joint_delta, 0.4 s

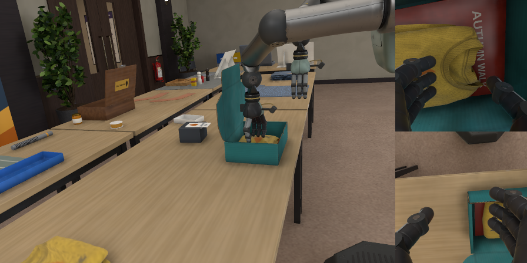R joints 114 41 -115 134 -71 7 90, 385 -181 214, 0 0 -100, 0 100 0, 73, tips 0 -46 146, 23 44 147, 0 44 146, -23 44 147. L joints 88 11 -109 80 -70 2 55, 550 40 82, 0 1 -100, 25 97 1, 66, tips 0 43 145, 23 -41 147, 0 -41 147, -23 -41 147. Torso joints 773. Base. Camera 297 1179 480, 38 -88 -30, -92 -37 -9

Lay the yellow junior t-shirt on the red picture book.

Rt500500500i500500500m500500500r500500500 L519494484510510518366501t500501500i500501500m500500500r500500500
